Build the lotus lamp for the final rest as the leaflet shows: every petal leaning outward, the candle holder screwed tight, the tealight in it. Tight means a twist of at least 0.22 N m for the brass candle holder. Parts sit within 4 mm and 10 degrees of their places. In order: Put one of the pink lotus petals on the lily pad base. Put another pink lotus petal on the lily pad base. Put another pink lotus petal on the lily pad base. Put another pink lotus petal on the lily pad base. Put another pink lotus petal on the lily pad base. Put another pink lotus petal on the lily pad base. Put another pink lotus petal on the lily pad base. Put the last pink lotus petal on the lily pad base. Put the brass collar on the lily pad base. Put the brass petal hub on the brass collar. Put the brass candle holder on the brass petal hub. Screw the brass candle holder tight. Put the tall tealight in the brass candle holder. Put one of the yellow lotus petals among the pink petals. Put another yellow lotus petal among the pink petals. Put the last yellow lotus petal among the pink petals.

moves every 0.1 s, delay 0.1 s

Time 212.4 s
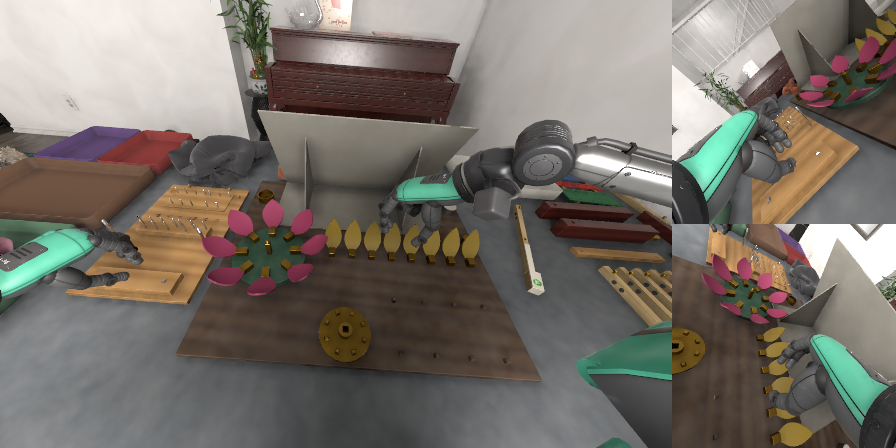C545 R542579323499600500422499562042t515518624i524575626m506576625r490540566l479539560e627530253 L415592308515591540467542416015t515469625i521438626m504438626r488438622l472435609e378537191

R545498501500496499500e503490466
R546497501500497499500e501492469
R547498501500497499500
R545499505
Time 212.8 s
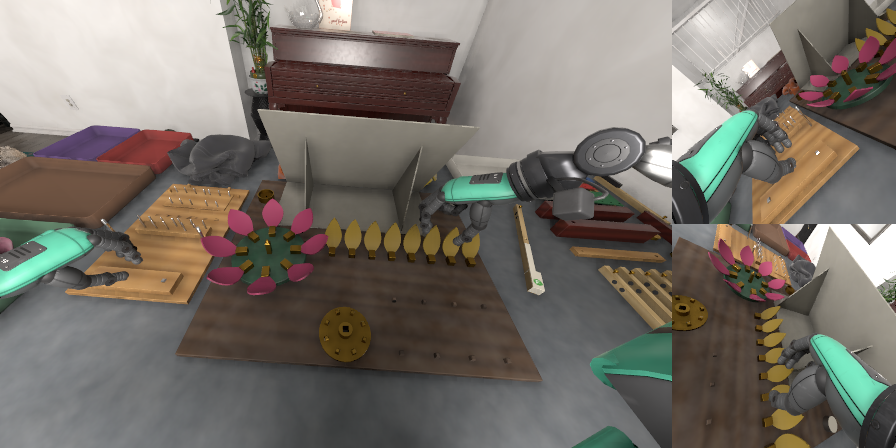C545 R559578323499600500419499559042t515518624i524575626m506576625r490540566l479539560e627526241 L415592308515591539467542416015t515469625i521438626m504438626r488438622l472435609e378537191

R542500512500498499500
R539503520
R537505527
R535505530
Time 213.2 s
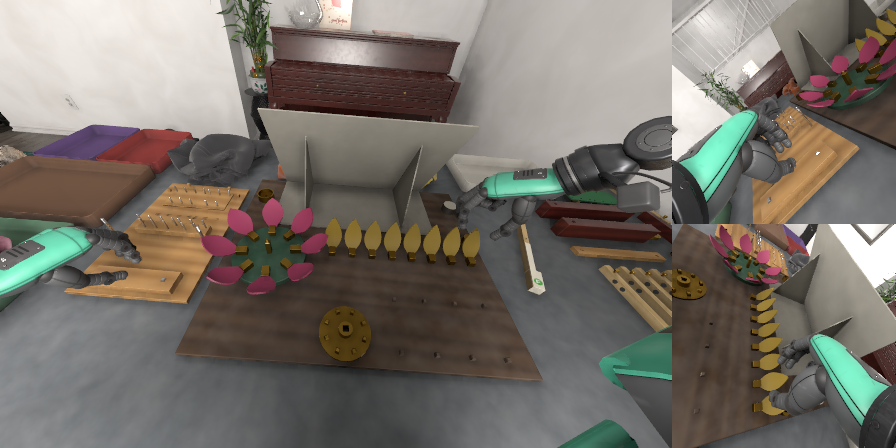C545 R580578329500600501417500556042t515518624i524575626m506576625r490540566l479539560e627527240 L415592308515591540467542416015t515469625i521438626m504438626r488438622l472435609e378536191

R532504530
R525507529
R517510527
R509511521
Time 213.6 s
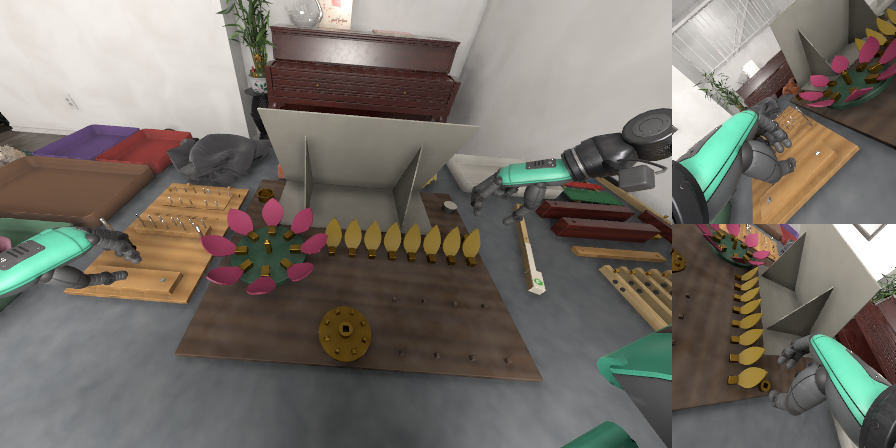C545 R592581342500600500417500556042t515518624i524575626m506576625r490540566l479539560e627531250 L415592308515591540467542416015t515469625i521438626m504438626r488438622l472435609e378536190

R502509513
R499505506
hold
hold
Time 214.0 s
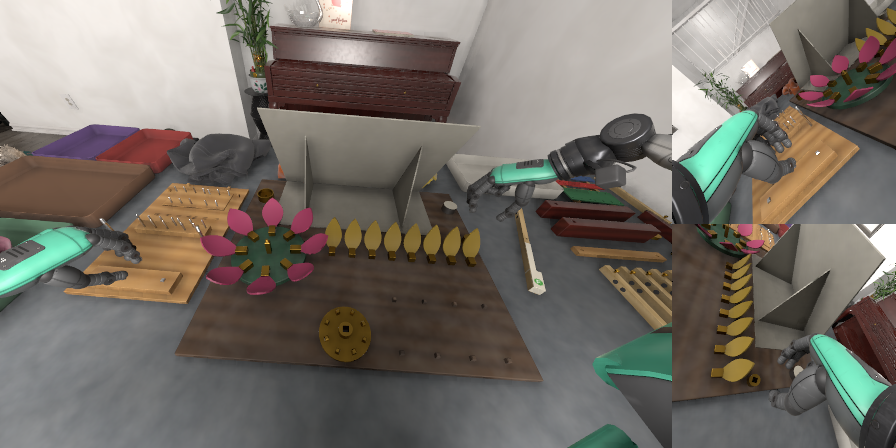C545 R594585347500600500417500556042t515518624i524575626m506576625r490540566l479539560e627532253 L415592308515591539467542416015t515469625i521438626m504438626r488438622l472435609e378536190

hold
hold
R499504498
R498510496
